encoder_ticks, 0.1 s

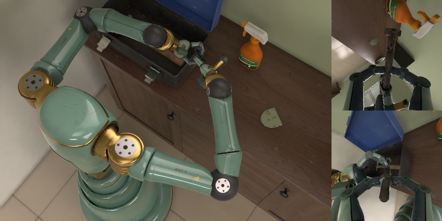R joints 86 77 -66 120 106 -46 131, 418 -164 266, 52 68 -52, 22 -70 -68, 13, tips 0 -13 84, 0 11 84. L joints 93 15 -76 99 -113 53 68, 434 -154 247, 38 -72 -58, 78 -9 62, 3, tips 0 9 84, 0 -5 84. Torso joints 332. Camera -65 -473 1337, 25 26 -93, 60 -80 -6
3031,2923,1300,3416,3258,1519,3541,13,0,-13,84,0,11,84,3106,2216,1182,3180,758,2652,2818,3,0,9,84,0,-5,84,332

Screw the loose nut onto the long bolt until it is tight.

3027,2922,1304,3415,3262,1518,3508,0,0,-7,81,0,3,79,3106,2216,1182,3180,756,2652,2819,0,0,-5,70,0,16,66,332
